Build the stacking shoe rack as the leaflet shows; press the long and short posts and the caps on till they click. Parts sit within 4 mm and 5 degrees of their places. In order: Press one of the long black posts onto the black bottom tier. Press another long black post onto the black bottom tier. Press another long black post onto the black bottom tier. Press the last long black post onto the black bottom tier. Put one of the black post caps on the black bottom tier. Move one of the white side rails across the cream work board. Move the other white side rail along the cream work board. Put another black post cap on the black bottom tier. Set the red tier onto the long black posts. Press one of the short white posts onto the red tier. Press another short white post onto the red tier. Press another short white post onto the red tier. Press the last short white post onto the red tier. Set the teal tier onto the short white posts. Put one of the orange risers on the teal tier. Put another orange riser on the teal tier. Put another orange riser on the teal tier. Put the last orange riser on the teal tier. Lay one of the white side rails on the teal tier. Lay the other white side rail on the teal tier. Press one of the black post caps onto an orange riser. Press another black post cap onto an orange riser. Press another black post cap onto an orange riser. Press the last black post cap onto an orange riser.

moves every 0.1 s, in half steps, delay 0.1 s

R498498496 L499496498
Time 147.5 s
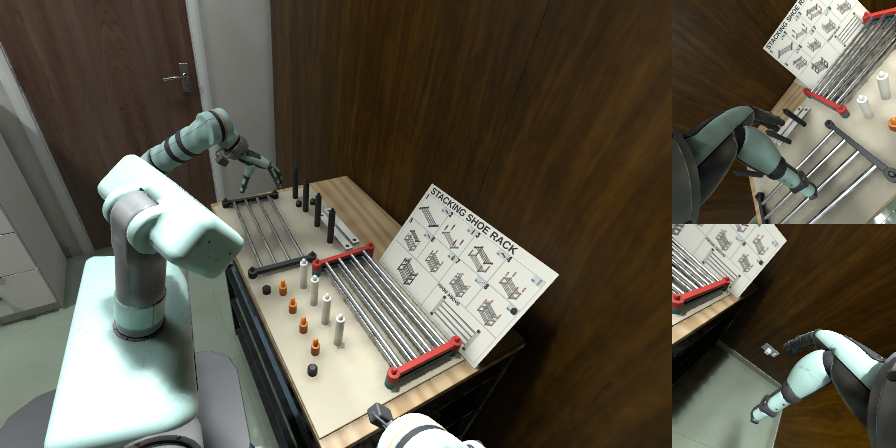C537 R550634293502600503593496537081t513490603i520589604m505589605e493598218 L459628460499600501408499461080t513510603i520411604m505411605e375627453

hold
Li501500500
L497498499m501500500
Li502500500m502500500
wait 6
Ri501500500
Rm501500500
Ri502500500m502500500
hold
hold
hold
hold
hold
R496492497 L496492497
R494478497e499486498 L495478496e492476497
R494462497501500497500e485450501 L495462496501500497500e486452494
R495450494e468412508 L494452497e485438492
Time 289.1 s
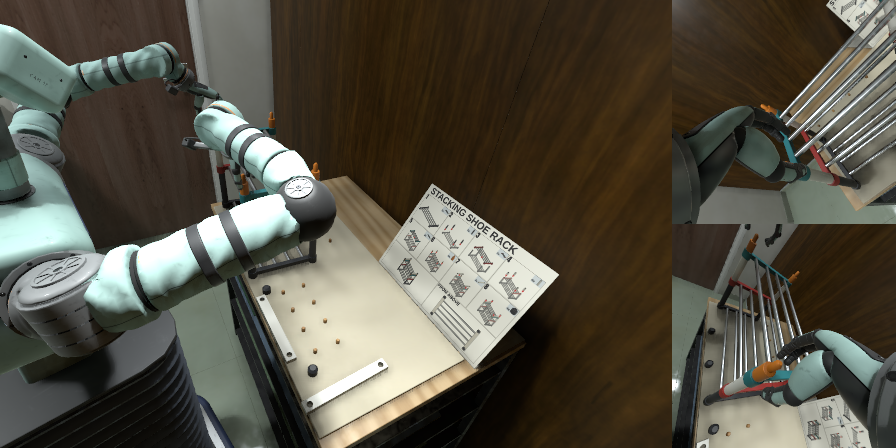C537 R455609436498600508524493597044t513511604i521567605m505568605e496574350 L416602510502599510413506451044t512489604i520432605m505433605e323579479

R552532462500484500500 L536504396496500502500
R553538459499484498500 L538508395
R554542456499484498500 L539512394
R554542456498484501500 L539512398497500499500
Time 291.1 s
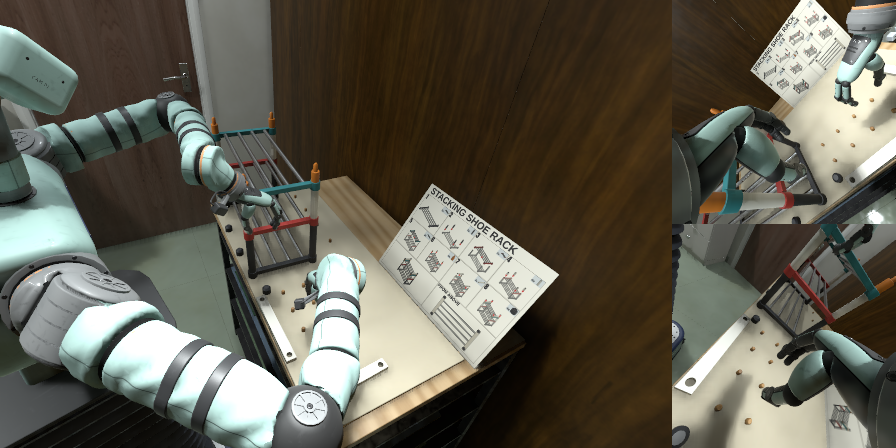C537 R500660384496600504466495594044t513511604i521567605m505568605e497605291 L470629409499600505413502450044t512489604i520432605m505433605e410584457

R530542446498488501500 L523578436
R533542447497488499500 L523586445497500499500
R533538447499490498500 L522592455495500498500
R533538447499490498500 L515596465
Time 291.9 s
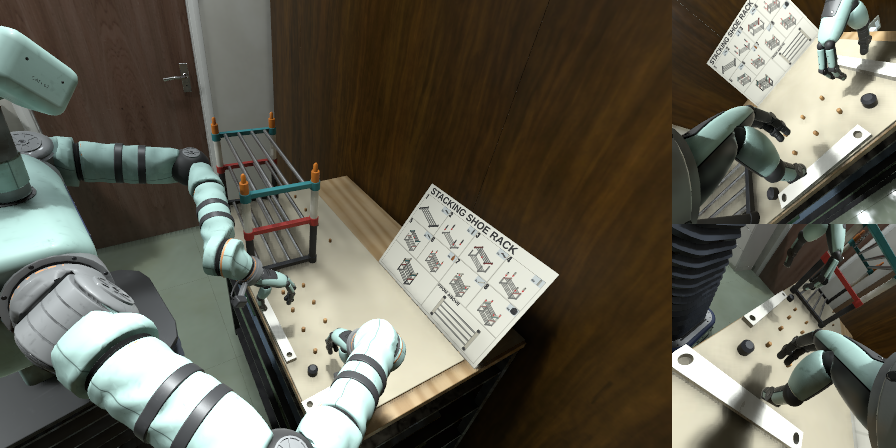C537 R516679361495600503452496587044t513511604i521567605m505568605e492612285 L479669389499600502414500450044t512489604i520432605m505433605e418611438

R514520475499496498500 L498560496
R507514483499496498500 L497546499
R503508492 L496536502
R501502497 L496518502
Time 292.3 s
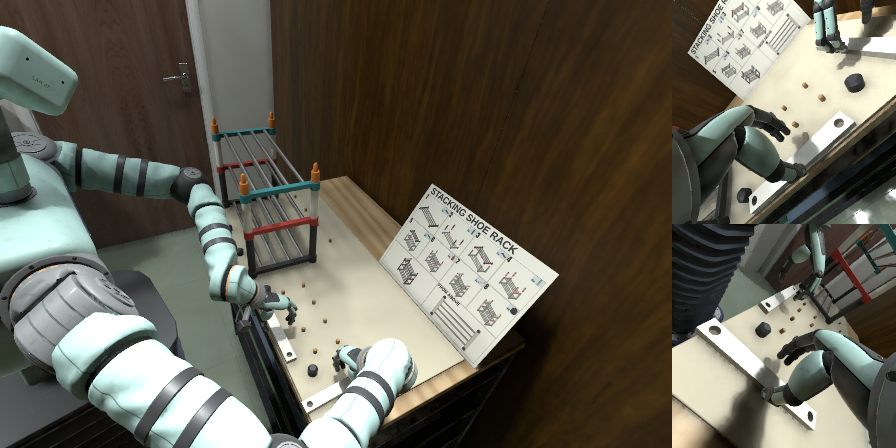C537 R519684356496600502448496586044t513511604i521567605m505568605e492615285 L479683388499600502414500450044t512489604i520432605m505433605e417618435

hold
hold
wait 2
R496496500
R495496503
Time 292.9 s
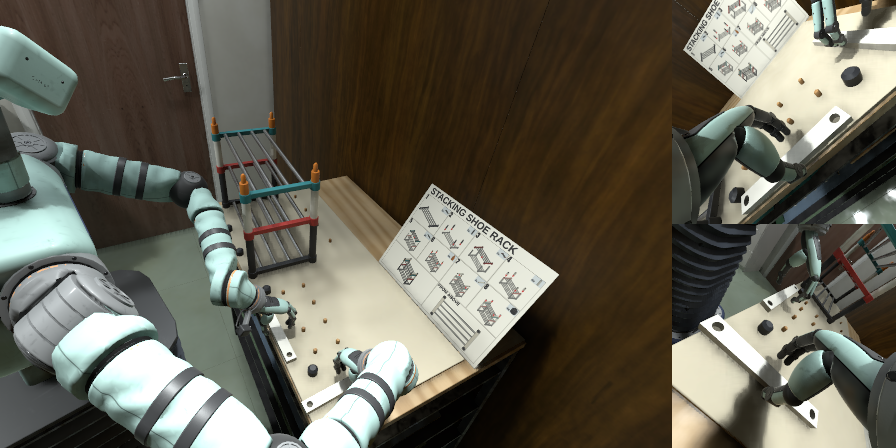C537 R519684356496600502448496586044t513511604i521567605m505568605e492615285 L479684388499600501414500450044t512489604i520432605m505433605e417619435

R495496503
hold
hold
R500506500500498500500 L496506502498500501500
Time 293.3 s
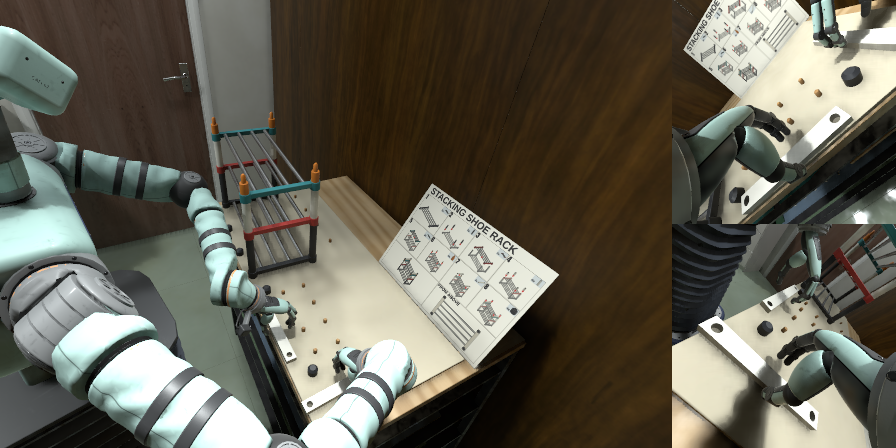C537 R519684357496600502448496586044t513511604i521567605m505568605e492615285 L479684388499600501414500450044t512489604i520432605m505433605e417619435

R502514499 L496516502
R500516500 L496518502
R497514499 L496514502
R497506499 L496508502
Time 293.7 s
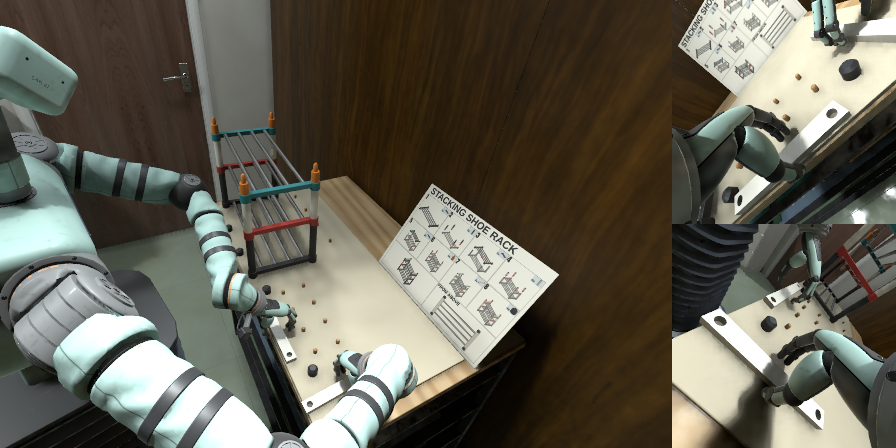C537 R519688356496600502448496585044t513511604i521567605m505568605e492617286 L479688389498600501414499450044t512489604i520432605m505433605e416621435

R497500499500500500500
hold
L497496499
Rt500503500i499497500m500498500 Lt500497500i500503500m500503500
R496500502t500509500i499491500m500492500 L497500499t500491500i500508500m500509500
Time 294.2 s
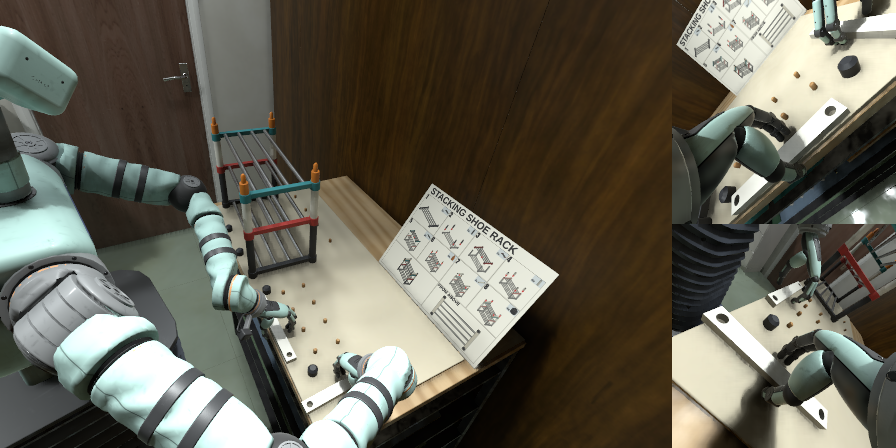C537 R519688356496600502448496585043t513512604i520567605m505567605e491618286 L479689389499600501414499450043t512489604i520433605m505433605e416622435

R496502502t500512500i500488500m500488500 L497504499t500488500i500512500m500512500
Rt500511500i500488500m500488500 Lt500488500i500512500m500511500
Rt500501500i500499500m500499500 Li500505500m500506500
Rt501508498i499496499m500498499 Lt500501500i500501500m500501499
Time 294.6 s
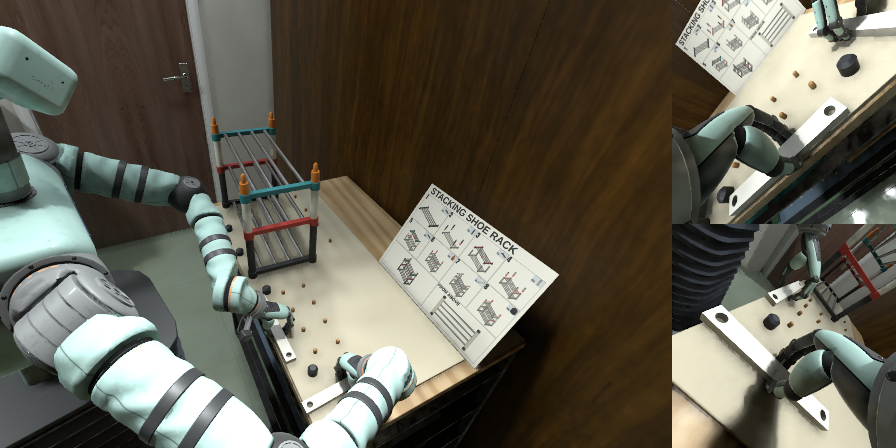C537 R519689357496600502448496585024t513520605i520557606m506557605e491618287 L479689389499600501414499450023t512479605i520444606m505444606e416622434

Rt502517495i499493497m500495497 L497496499t501493498i499504499m500505498
R497492499t502521493i499489496m499491496 L497486499t502484495i499508497m499509496
R496486500 L498468501500498500500t502478493i499511497m499511496
R495478503t502520494i498488497m499490497 L496446502502494499500i499510497
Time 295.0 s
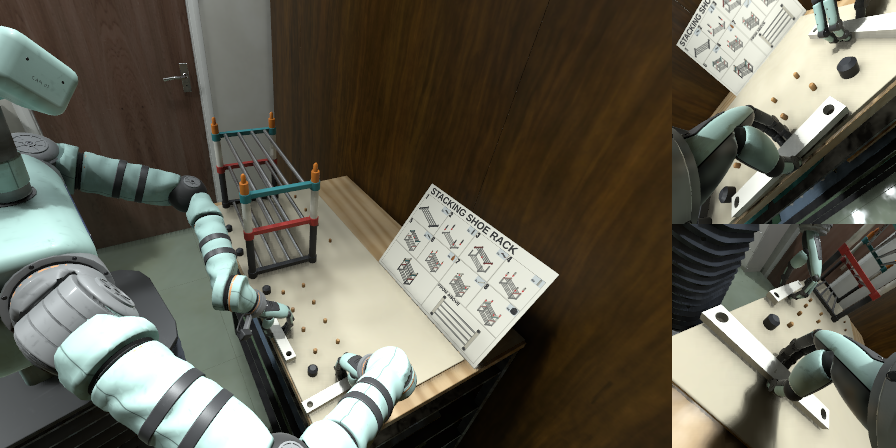C537 R519688356496600502448496585021t513523604i520556605m505557604e491618286 L479687389499600501414499449021t513478604i520445605m505445605e416621435

R493470508500502500500 L494426501500490500500t502478493i499512497m500512496
R490462516t502520493e507476501 L494408505500486500500e512450510
R483458524 L494398510500484500500e514440510
R479454533 L490396516500484500500
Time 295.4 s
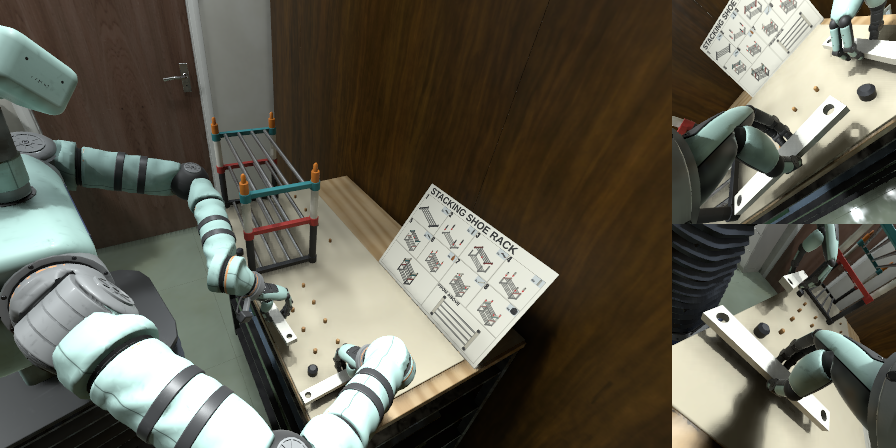C537 R517681360496600502449496586021t513523604i519556605m505556605e493613286 L478668390499600500419499441020t512479604i521446605m506445606e418611438

R475452542500502500500 L486396521501484502500
R473450548 L483394524501484502500
R473450548500502500500 L480394526500486500500
R472450546 L475396529500486500500
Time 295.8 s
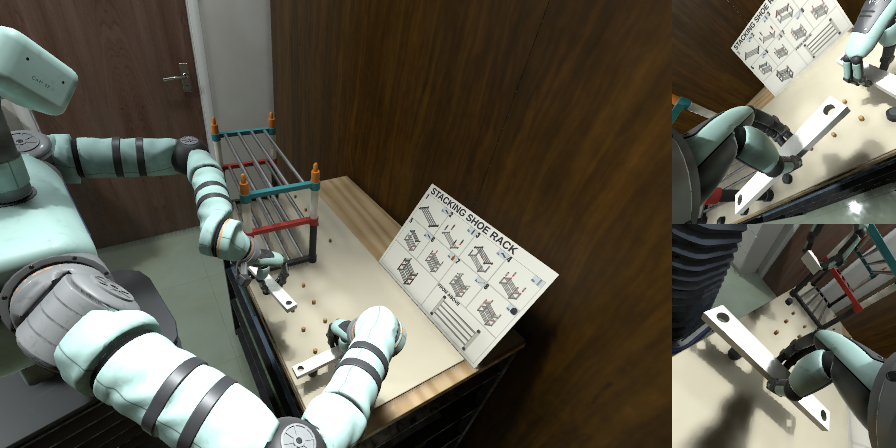C537 R512671370496600502450497586021t513523604i519556605m505556605e495609288 L475646395499600500426499432020t512479604i521446605m506445606e419595443

R471452544 L473400534501486502500
R473452543 L470404543501488502500
R473452543500502500500 L468408551501490502500e468430535
R474450545 L465412559501490502500e460434539
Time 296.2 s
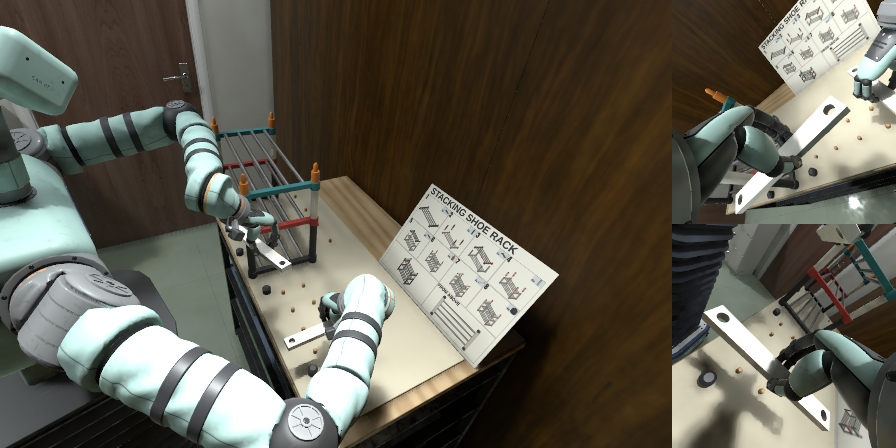C537 R507661379496600501450497587021t513523604i519556605m505556605e497606293 L469626404499600500432500426020t512479604i521446605m506445606e413577450

R473450548e507496519 L464416566501490502500e452440543
R473450548502502499500e512488532 L464424573501490502500e445452547
R475450547e513482534 L465432579501490502500e439464548
R476450544501502502500 L466440586501490502500e437474548
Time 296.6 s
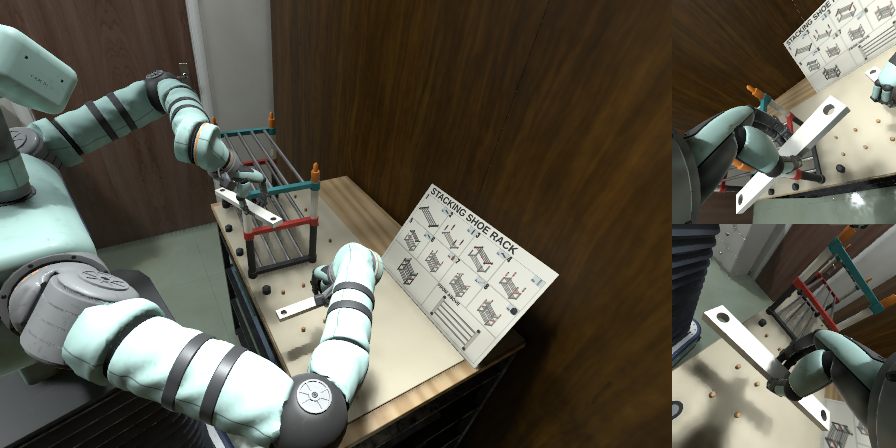C537 R501651390497600502451497587021t513523604i519556605m505556605e500603299 L461610420499600500438499422020t512479604i521446605m506445606e401566461

R477448543 L468446589501490502500e438484546
R479446542 L472454594501488502500e436494547
R477446543 L477462598500488500500e439504543
R476450544500502500500 L482472600500488500500e445512538
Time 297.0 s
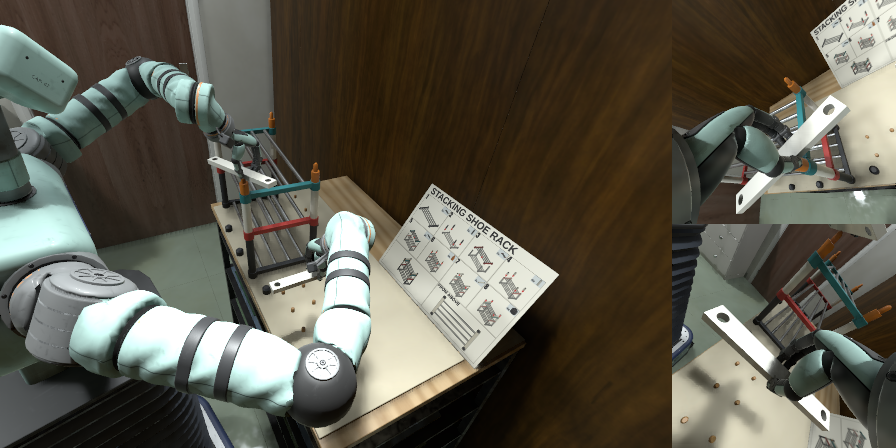C537 R497640399496600502452496588021t513523604i519556605m505556605e502599307 L455600440499600500444499417020t512479604i521446605m506445606e387565471

R476450544t501520493 L486478602502486499500e453516531
R476450544502502499500 L488484603503484501500e462522527
R476450544 L491490604503482501500e469526523
R477450543 L494494605500482500500t504478492i498510496m499511495e474530520
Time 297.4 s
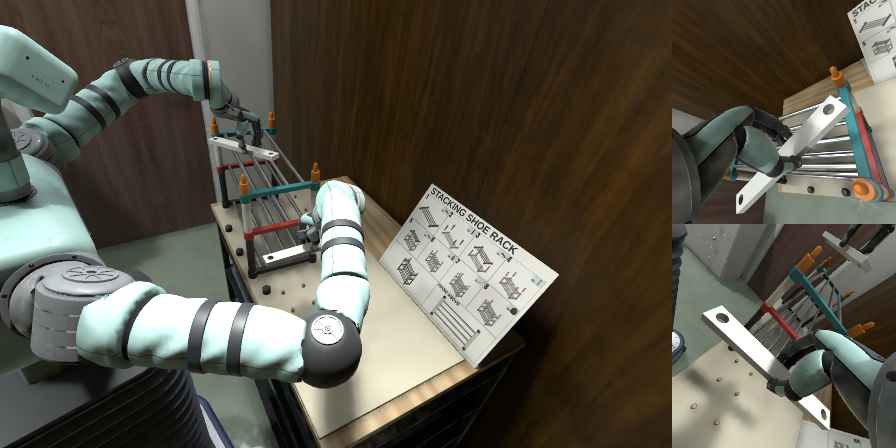C537 R492630409496600502453496588021t512523604i519556605m505556605e504595317 L453597464498600500455499411020t512479604i521446605m506445606e377569477

R478450545500502500500 L495494607502480499500
R476454544 L493498607502478499500
R476454544 L492496606502476499500
R472454546 L489494605502472499500
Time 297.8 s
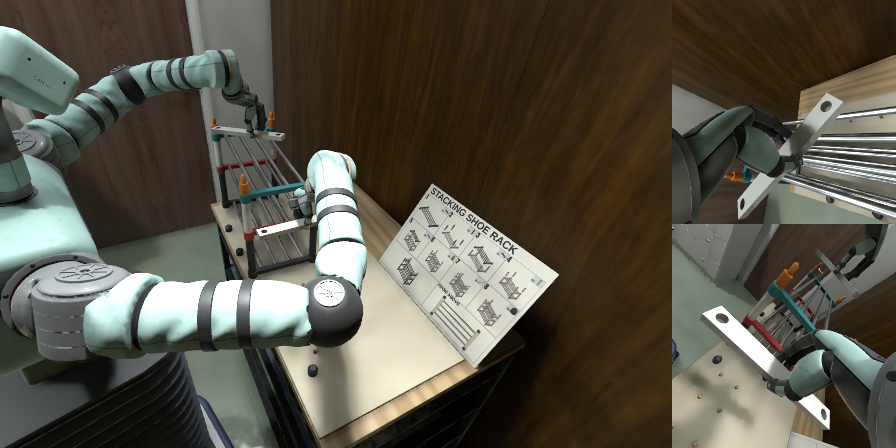C537 R488620419496600502454497589021t512523604i519556605m505557605e503590327 L451597488498600499470498405020t514478604i520445605m506446605e373573480

R470454547502502499500 L486490602502470499500
R471456549 L478488601502468499500
R471456549 L473484600502466499500
R471458549502502499500 L473482595504464498500t501478493i498511497
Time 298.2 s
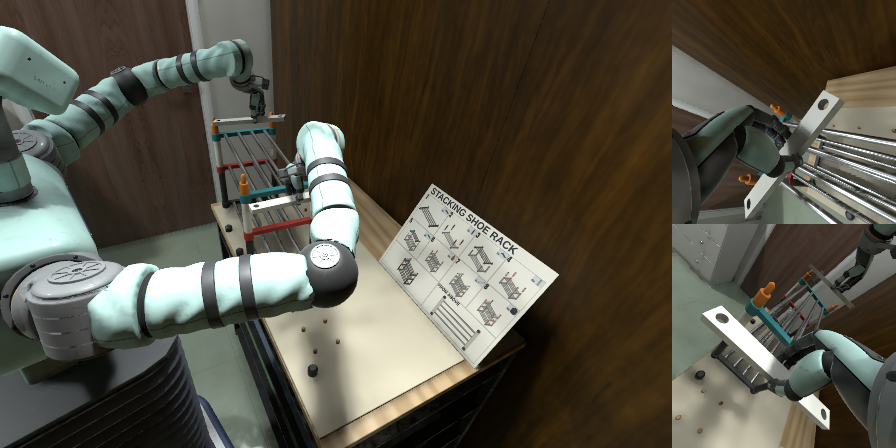C537 R482611431496600502455496589021t512523604i519556605m505557605e501585339 L447595511498600498493498400020t515478604i520445605m506446605e373573480

R471460549 L472482589504464500500
R472462546503502501500 L471486583503464501500
R473464543 L472490576503464501500
R476472537500502500500 L474500568504464498500
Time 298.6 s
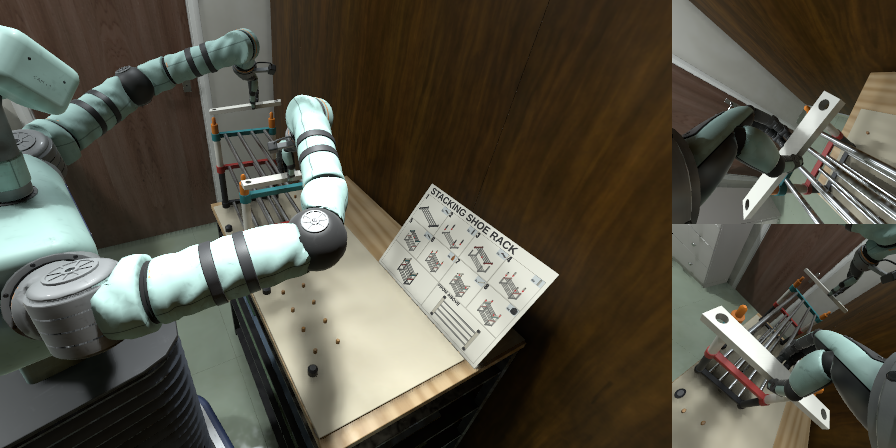C537 R476603442496600503456496590021t512523604i519556605m505557605e497580351 L440592530498600498521498402020t514478604i520445605m506446605e379572477

R480478531 L476510558504466498500t500478492
R483484524502502499500 L480524540504472500500
R487490518 L487530523503478501500
R491494509 L495518507503488501500
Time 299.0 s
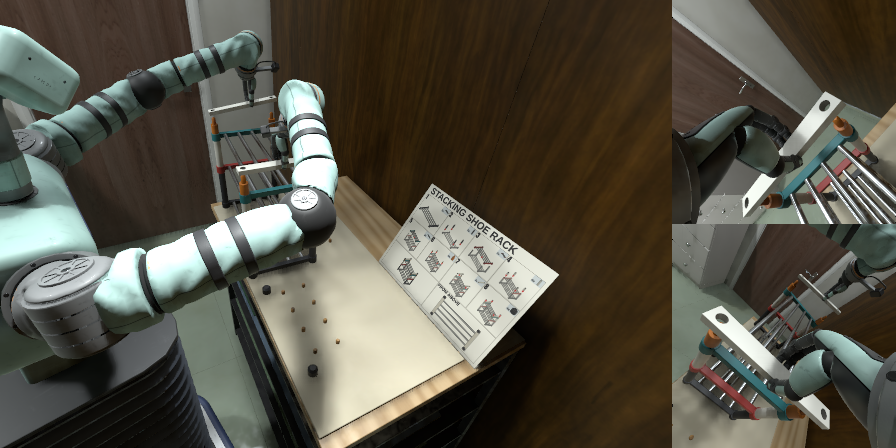C537 R472600448496600502457496590021t512523604i519556605m505557605e493578357 L435598540499600498541498409020t513478604i520445605m506446605e386574475

L498502496503496501500
hold
hold
hold
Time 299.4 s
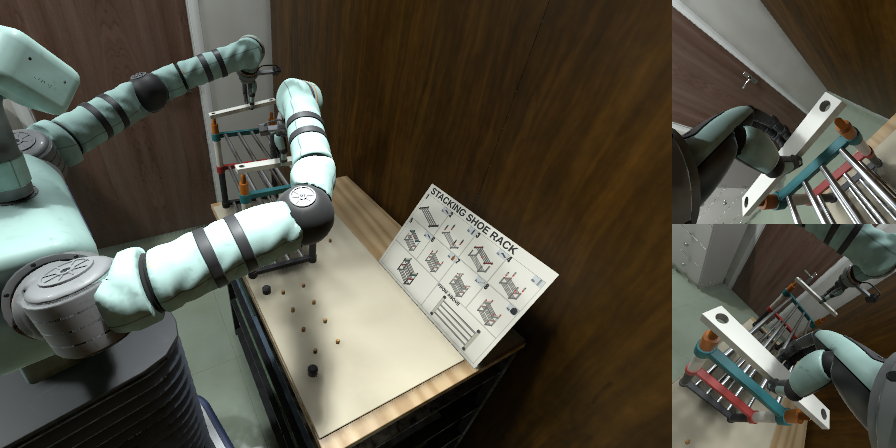C537 R472600448496600503457496590021t512523604i519556605m505557605e493578358 L435598540499600499543499410020t513478604i520445605m506446605e386574474

L497498495
R502498495 L498498492
L499498489
hold
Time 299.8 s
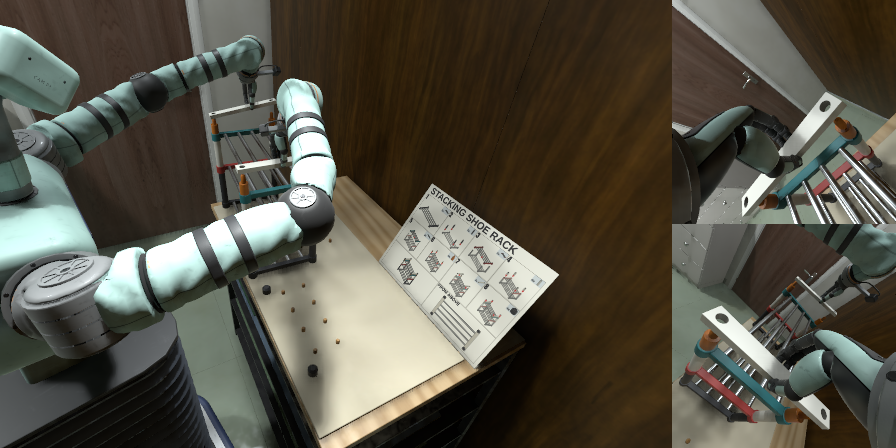C537 R472600448496600503457496590021t512523604i519556605m505557605e493578357 L435599540499600499543500410020t513478604i520445605m506446605e386575475

hold
hold
R498498496 L497506495500498500500
R497500499 L497514495500496500500
L497510495
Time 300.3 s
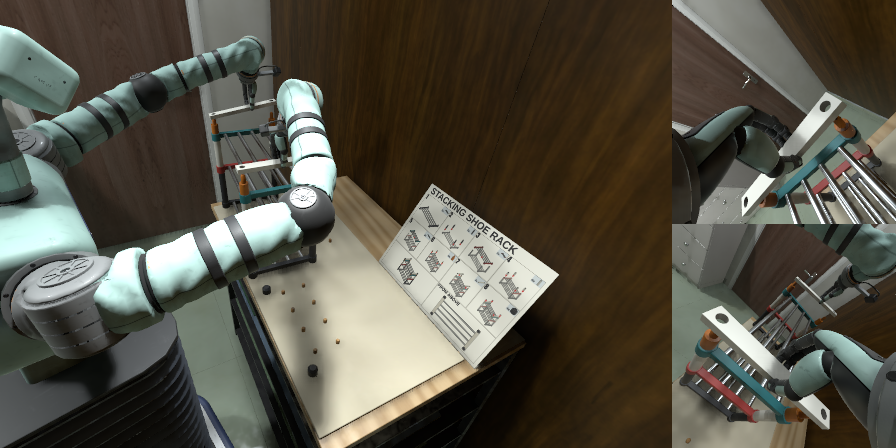C537 R472600448496600503457496590021t512523604i519556605m505557605e493578357 L435600540499600499544500410020t513478604i520445605m506445605e386576475

R499498498
hold
hold
L498490496500498504500
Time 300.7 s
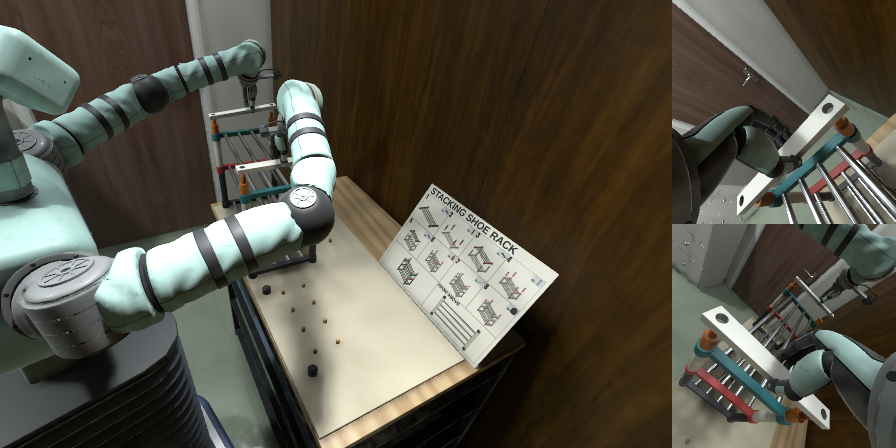C537 R472601448496600503457496590021t512523604i519556605m505557605e493578357 L435601540499600499544499410020t513478604i520445605m506445605e386576475

L497486499497498508500
L497492499498498510500
L496500497499500512500
hold
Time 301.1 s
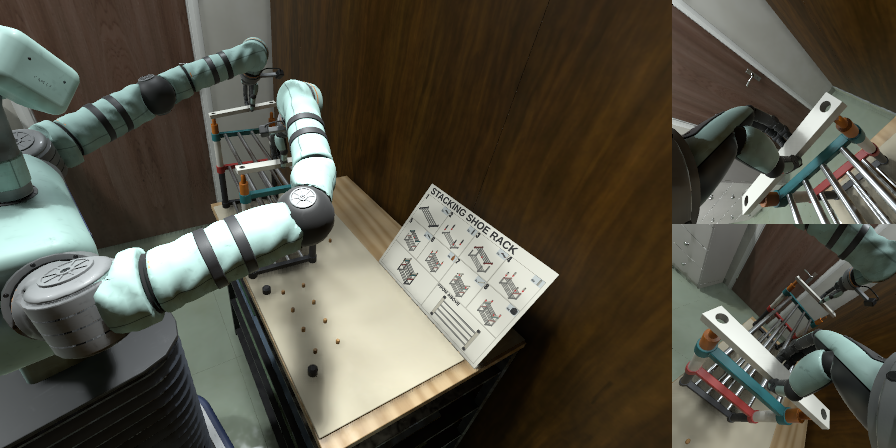C537 R472601448496600503457496590021t512523604i519556605m505557605e493578357 L435600541492600497545501411020t513478604i520445605m506445605e395574468

Lt500478493
hold
hold
hold
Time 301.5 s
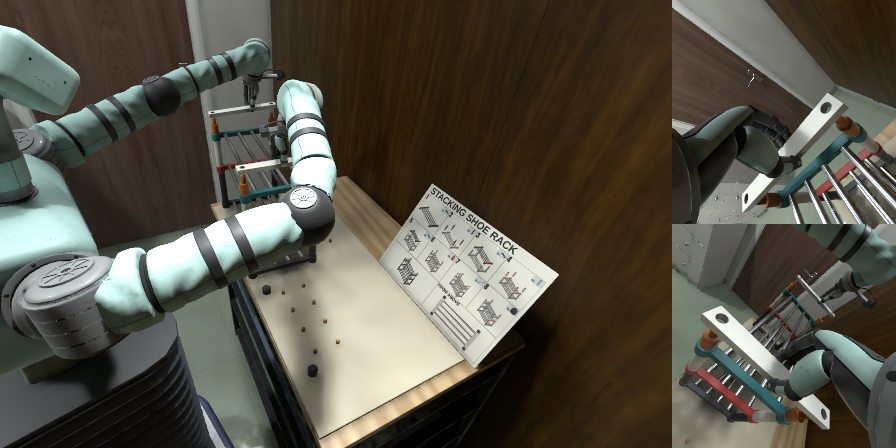C537 R472601448496600503457496590021t512523604i519556605m505557605e493578357 L435600541491600497545502411020t511479604i520446605m506445605e396574468

hold
R499500498501502502500 L494500489500494500500
R499500498 L492500489500492500500t503477492i499509497
R499500498501500502500 L494500489502494499500
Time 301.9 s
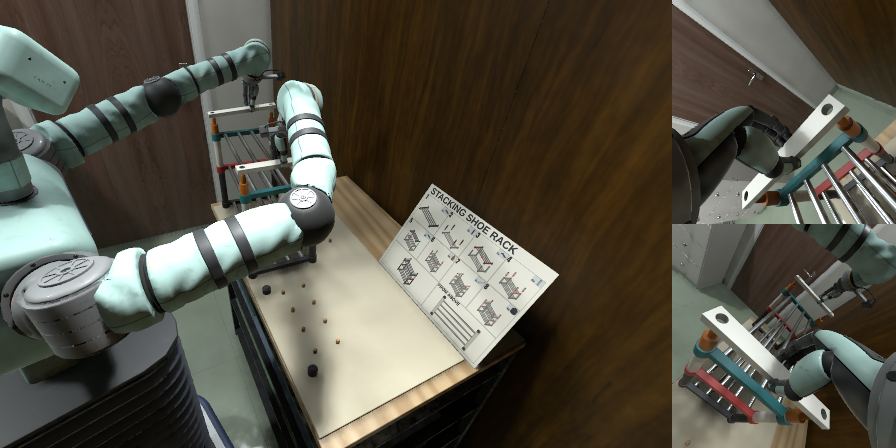C537 R472601449495600503458495591021t512523604i519556605m505557605e493578357 L434601540491600497548501412020t511479604i520446605m506445605e398574467

L495504491
R498504496 L495510494500500500500
R498510496 L493514495
R498514496 L496514493
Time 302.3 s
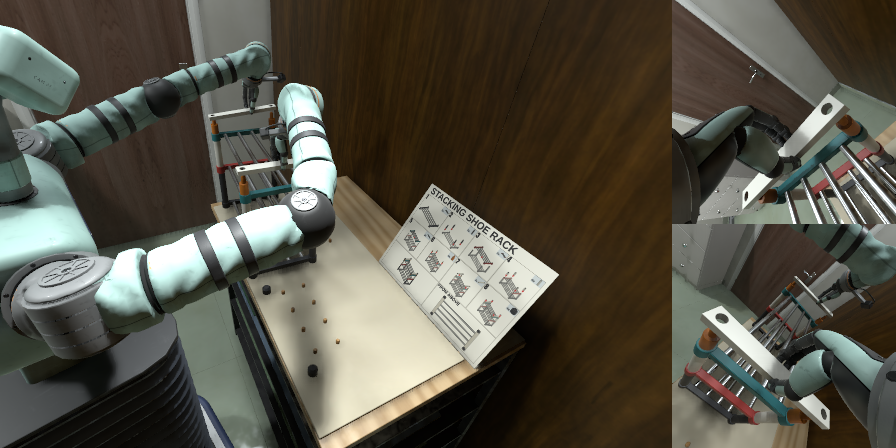C537 R472603449495600503458495590021t512523604i519556605m505557605e494580357 L434603540491600497549502413020t511478604i520446605m506445605e395576469

R499518498 L495516491
R501518497 L496516493
R499516498 L495516496
R500514496 L495516496t504477493
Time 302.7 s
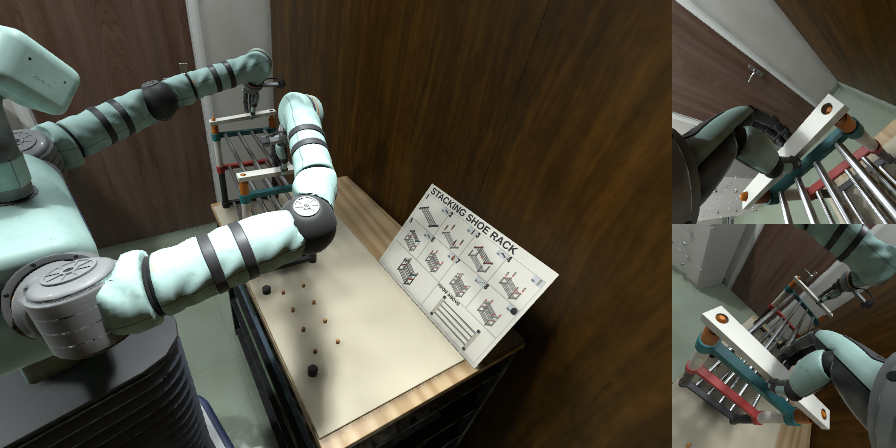C537 R472607449495600503458495590021t512523604i519556605m505557605e494582357 L434607540491600497549502413020t511478604i520446605m506445605e393579471

R500510496 L496512493
L496504493
hold
hold
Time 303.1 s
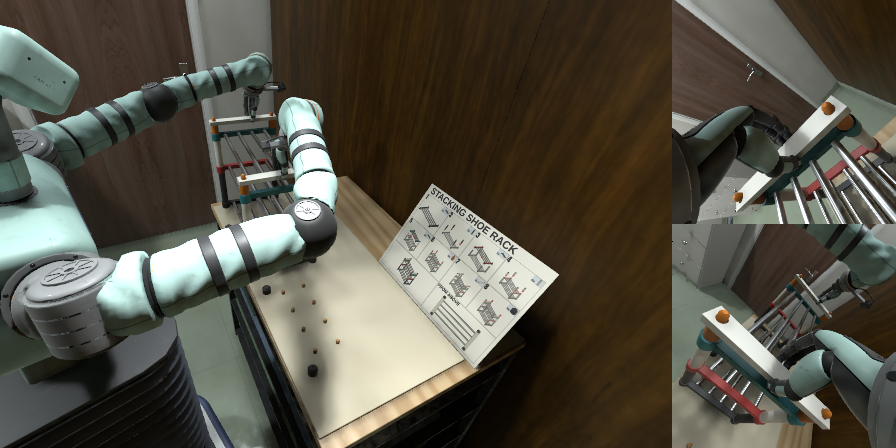C537 R472609448495600503458495590021t512523604i519556605m505557605e495583357 L434609540491600497549502413020t512478604i520446605m506445605e392580472

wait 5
Rt500510497i500494498m500495498 Lt502488497i499505499m499506498
R499496498t499500500i500499500m500499500 Lt501500500i500501500m500501500
Rt500499500i500501500m500501500 Lt500501500i500499500m500499500
Rt500499500i500502500m500502500 Lt500501500i500498500m500498500
Rt500499500i500503500m500503500 L495496496502500490500t500501500i500498500m500498500
R499494498t500498500i500503500m500503500 L495490494504500482500t500502500i500497500m500497500
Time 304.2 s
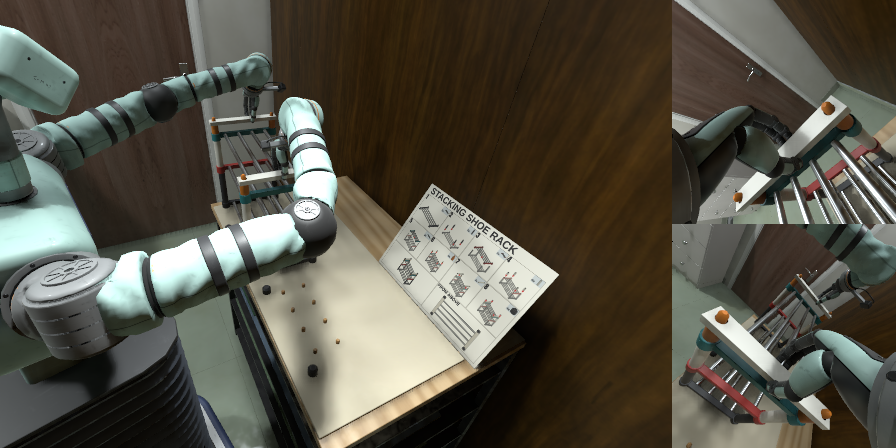C537 R472608449495600503458495590025t512521604i520558605m505558605e495583357 L435609540492600497549501413025t512481605i520444605m506443606e390580474

R496486497t500491500i500508500m500508500 L492482493t500508500i500492500m500492500
R497474495500502500500t501492500 L492474493500500496500i500491500m500491500
R504468487500506500500 L494464488501506497500
R509470477500508500500 L493458481502512495500t501502500
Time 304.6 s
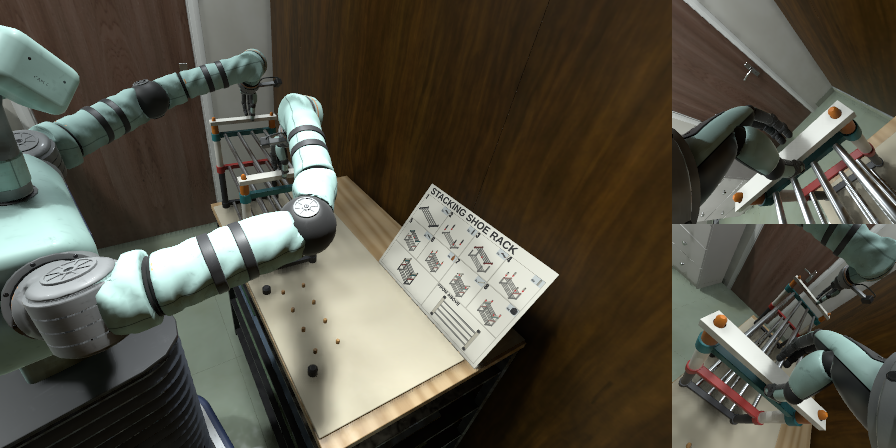C537 R472605448495600503459495591039t512514604i520566605m505566605e495580356 L434605540499600499548499412039t512487605i520436606m506435606e384578476

R514482461500512500500 L486466469501514493500
R522500443500516500500e522492443 L480480458499518494500
R531522425500516500500 L478496446499522494500
R537540415498516501500 L475506434500524491500
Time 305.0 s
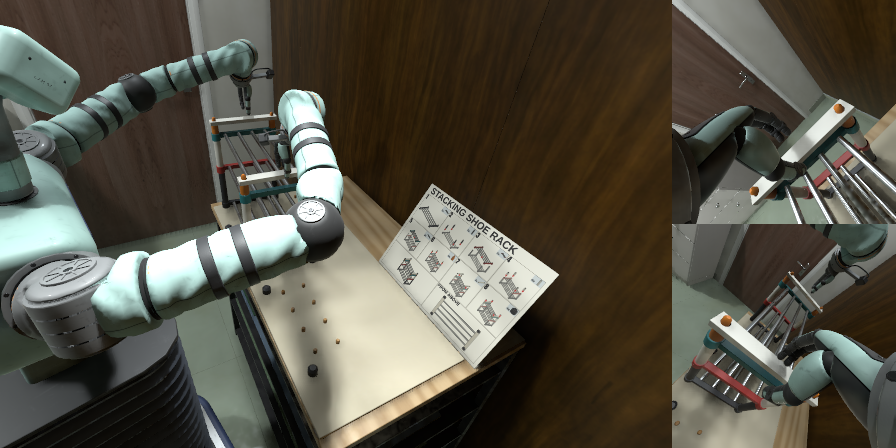C537 R477604439496600504468495595042t513512604i520566605m505567605e499579343 L431600534504600500537498407042t513488605i520434606m506433606e369577482

R537554415498514501500 L470522425500524491500
R534558419498514501500 L464534422498524492500
R532566423498514501500 L460544419497524490500
R527572427498514501500 L458550420497524490500
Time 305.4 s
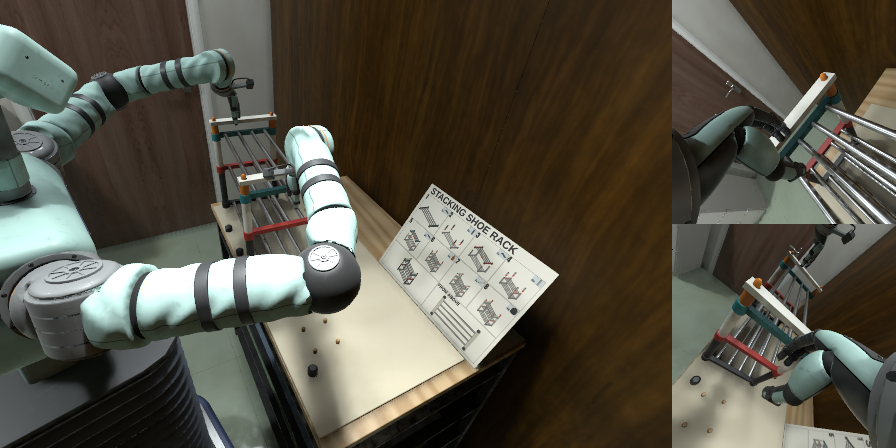C537 R485616421496600504479495598042t513512604i520566605m505567605e503585323 L425606518511599500519498402042t513488605i520434605m506433606e349580484

R522576434497514499500 L458556425497520495500
R518578439499514498500 L458564432498514496500
R516578440500516500500 L459574443
R512578437498520501500 L463582454
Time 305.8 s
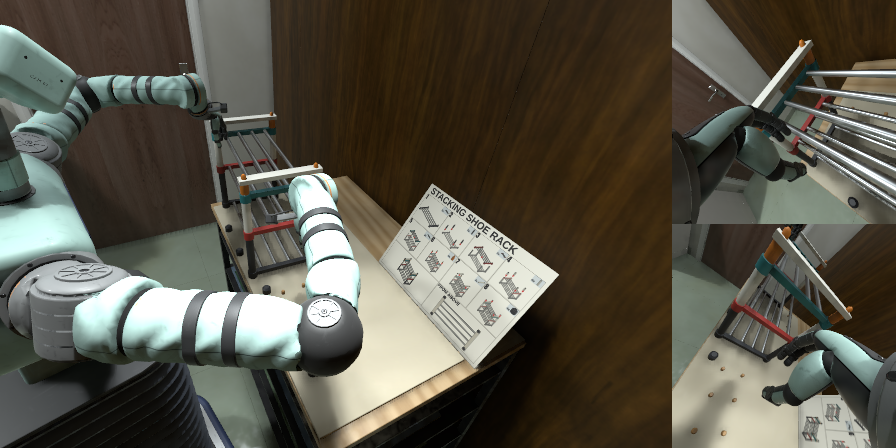C537 R490633407497600505490495599042t513512604i520566605m505567605e502591308 L417620502516599499506498400042t513488605i520434605m506433606e336583484

R510580434498524501500 L478590466
R511580431500526500500 L496596475497504499500
R514576427499528498500 L512598480498514496500
R516572426499530498500 L521598480501520493500
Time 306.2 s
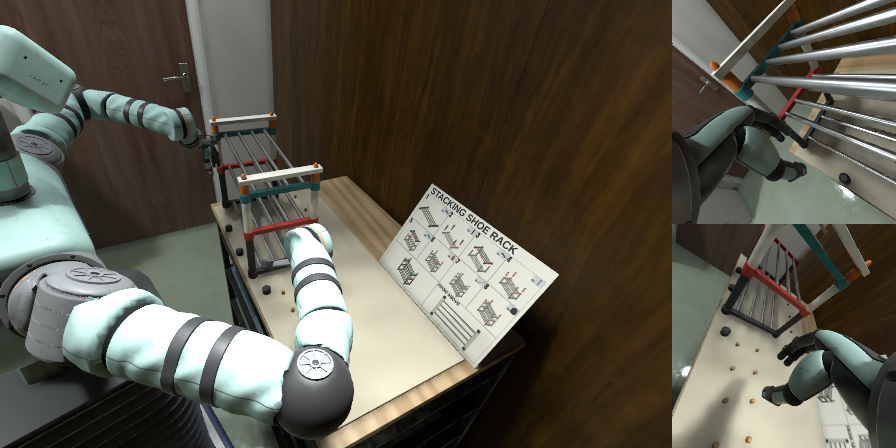C537 R493651393497600505509495599042t513512604i520567605m505567605e499596294 L414641496516599497503497400042t513488605i520434605m506433606e334592484

R516568426500532500500 L520598483502522490500
R515568425498532501500 L518600486500524491500
R516568426497532499500 L511598492500524491500
R515564429499532498500 L505592497502520490500
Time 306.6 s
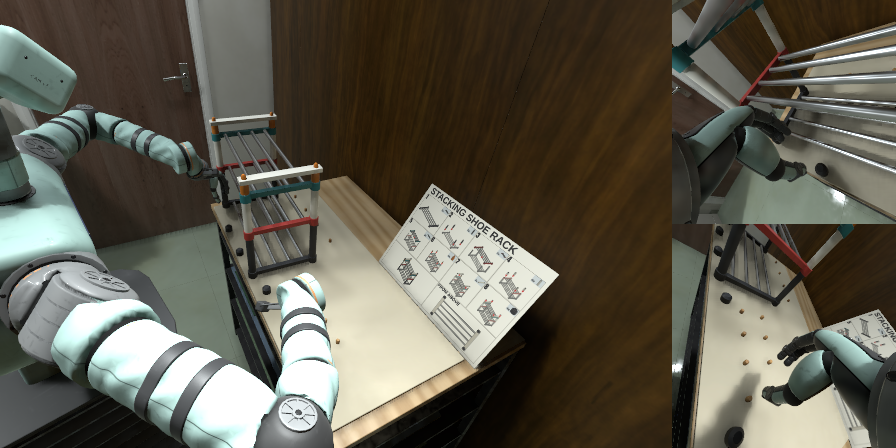C537 R497667377498600505532496595042t513512604i520567605m505567605e493599283 L419663493521598494486497401042t513488605i520434605m506433606e334606483

R513556439499528498500 L502578499503516492500
R510546454499522498500 L499560498502512495500
R505532470499514498500 L500542500500508496500
R502518486500508500500 L502528499501506497500
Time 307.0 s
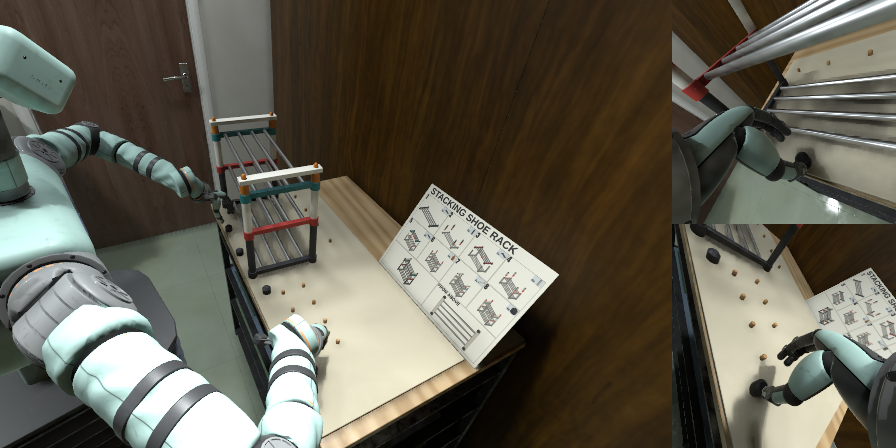C537 R500679365500600505550496587042t513512604i520567605m505567605e489603277 L420679492524597492475499403042t513488605i520434605m506433606e332614481

R500506496500504500500 L500512500
R499500498
hold
hold
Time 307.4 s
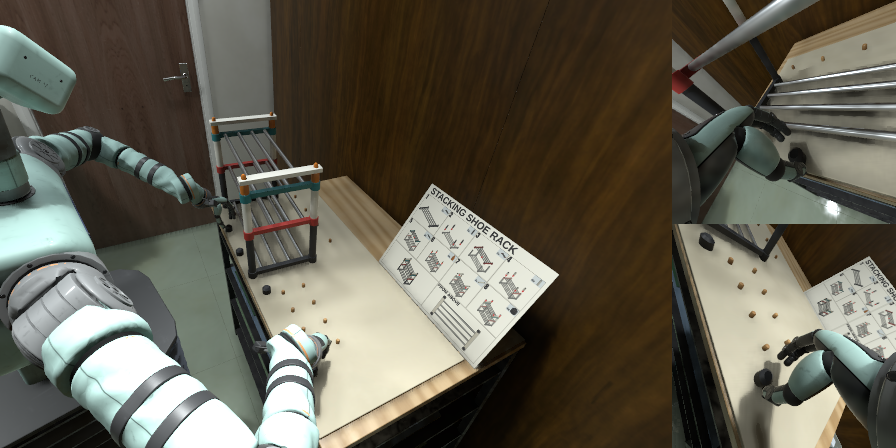C537 R501681364500600505552496585042t513512604i520567605m505567605e489603277 L420682492525597492473499404042t513488605i520434605m506433606e333615481

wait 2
R498496501 L499498503
L500498504
L499496503
R497498499
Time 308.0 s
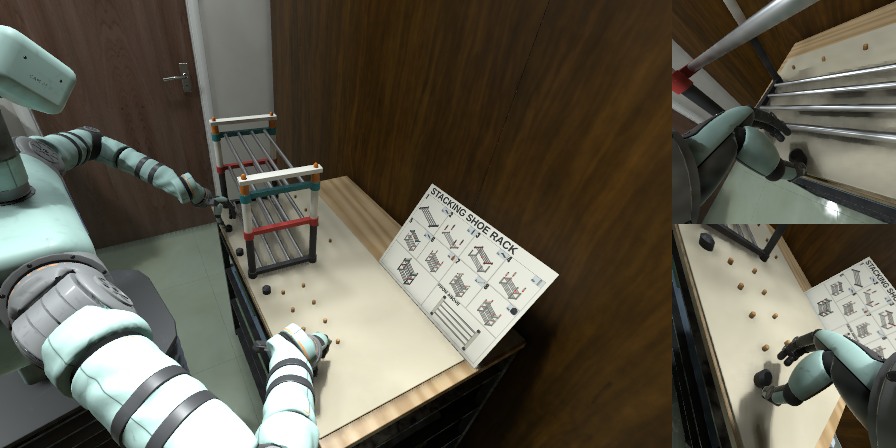C537 R501681364500600505552496585042t513512604i520567605m505567605e489603277 L421682493525597492473499404042t513488605i520434605m506433606e333615481

hold
L497498499
R497508499 L496510500
R496522500 L496522500499500498500
R496528500 L497526499
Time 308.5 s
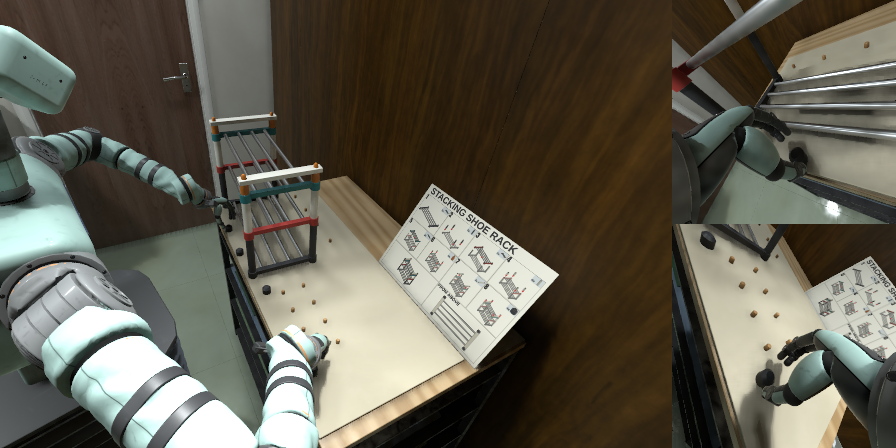C537 R500684364500600505552496585042t513512604i520567605m505567605e489606277 L420684493525596492473499404042t513488605i520434605m506433606e332617480

R500526500 L497524499
R500514500 L497514499
hold
R499498498
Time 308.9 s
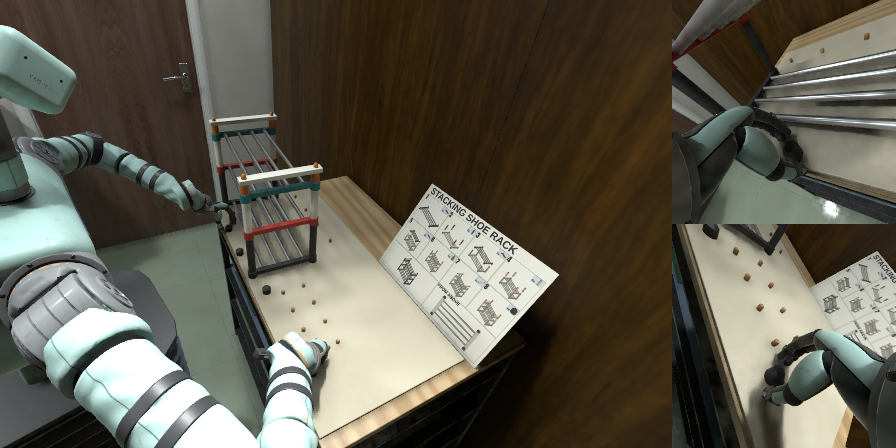C537 R500688364500600505552496585042t513512604i520567605m505567605e489609278 L420688493525596492473499404042t513488605i520434605m506433606e333619480

hold
Rt500502500i500498500m500499500 Lt500497500i500502500m500502500
R498500496500502500500t500508500i500493500m500493500 Lt500492500i500508500m500508500
R500502496t500512500i500488500m500489500 L497500499501500502500t500487500i500512500m500513500
Rt500511500i500488500m500489500 Lt500488500i500513500m500513500
Rt500510500m500489500 Lt500490500i500506500m500506500
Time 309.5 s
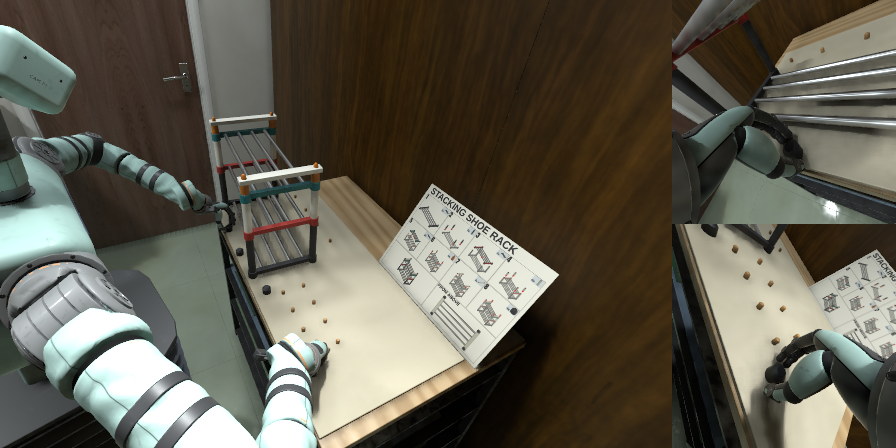C537 R501688364500600505553496585025t513521604i520558606m505559605e489609278 L420689493525597492473499404024t513479605i520443606m506442606e333619480

Rt500499500m500495500 Lt500501500m500503500
Rt500497500i500500499 L499496498t501493498i499504498m499503498
R499488498t501507498i500495499m500498499 L499486498t502485494i498509497m499508496
R498476501t502518495i499492498m500495498 L499474498t502477491i498511496m499510495
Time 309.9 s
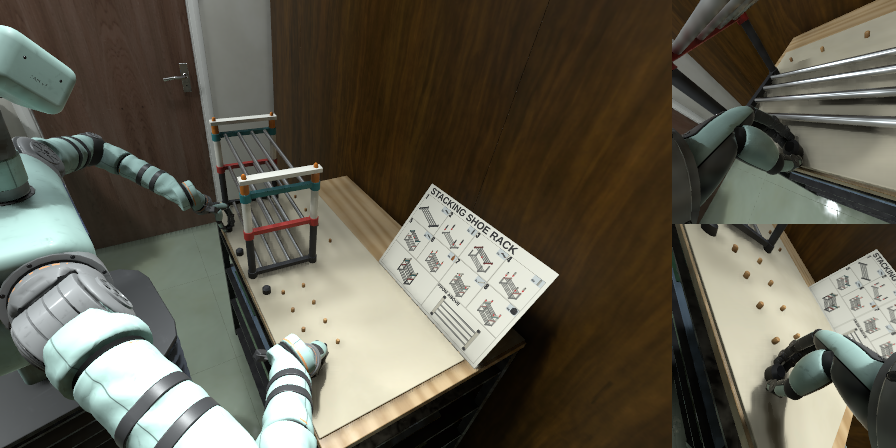C537 R501688364500600505553496585020t512521605i520554605m505553605e489609278 L420688493525597492473499404018t513477605i520446605m505447605e333619480

R498456513500498500500t503524491i498488496m500491495e511470508 L492448497i498511496
R496438527500496500500t503521492m500490495 L484422495t502478492i498513496m500510496
R495428546499494498500i498486495m500489495 L480406492
R493426565500494500500 L477396491
